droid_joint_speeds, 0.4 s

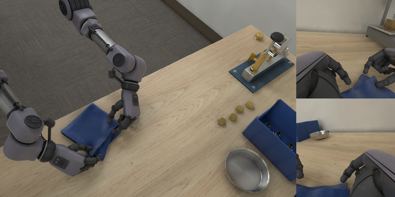R joints 19 -5 64 47 -47 -13, 579 -61 25, 0 69 -72, 99 7 7, 18, tips 15 24 124, 23 70 126, 5 43 74, -11 40 66, -27 37 59. L joints 14 -8 75 40 -56 -6, 547 44 50, -8 -68 -72, -99 14 -2, 17, tips 15 -24 124, 22 -69 126, 5 -44 74, -11 -40 66, -27 -38 60. Torso joints 658. Base. Camera 857 -159 757, -37 44 -82, 67 74 10

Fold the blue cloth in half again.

[0.00, 0.00, 0.00, 0.00, 0.00, 0.00, 0.80, 0.003, -0.003, 0.001, 0.000, 0.000, 0.000, 0.000, 0.000, 0.000, 0.000, 0.000, 0.000, 0.000, 0.000, 0.000, 0.03, 0.02, -0.15, 0.05, 0.09, -0.08, 0.82, 0.000, 0.000, 0.000, 0.000, 0.000, 0.000, 0.000, 0.000, 0.000, 0.000, 0.000, 0.000, 0.000, 0.000, 0.000, 0.000, 0.000, 0.000, 0.000]
